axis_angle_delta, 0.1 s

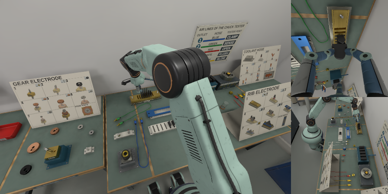R 604 26 142, 19 -29 -94, 82 -48 31, 90, tips 0 -23 146, 20 12 147, -98 57 127. Base. Camera 52 185 650, 66 -22 -72, -32 -95 0

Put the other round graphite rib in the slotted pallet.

position: 1.7 0.3 -1.9; rotation: -0.37 0.93 0.03 1.3; gripper: 7.6; thumb: 0.0 0.5 -0.2; index: -0.5 -0.6 -0.3
base: 0.0 0.0 0.0
